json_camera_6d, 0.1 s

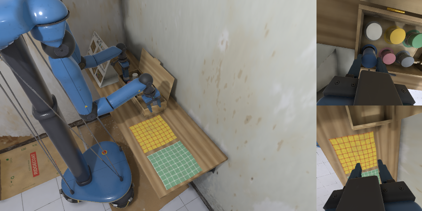R -21 10 1274, 19 62 76, 84 -50 20, 50. L -251 -243 1661, 4 70 72, 50 61 -62, 43. Base. Camera 1900, -1 -71 -71
{"right": {"position": [-0.021, 0.010, 1.274], "rotation": [-0.505, -0.603, 0.618, 0.842, -0.502, 0.198], "gripper": 0.050}, "left": {"position": [-0.251, -0.243, 1.661], "rotation": [0.867, -0.380, 0.322, 0.496, 0.609, -0.619], "gripper": 0.043}, "base": [0.000, 0.000, 0.000]}

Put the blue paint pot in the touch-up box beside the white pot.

{"right": {"position": [-0.021, 0.010, 1.274], "rotation": [-0.505, -0.603, 0.618, 0.842, -0.502, 0.198], "gripper": 0.050}, "left": {"position": [-0.251, -0.238, 1.666], "rotation": [0.868, -0.378, 0.323, 0.496, 0.608, -0.620], "gripper": 0.034}, "base": [0.000, 0.000, 0.000]}
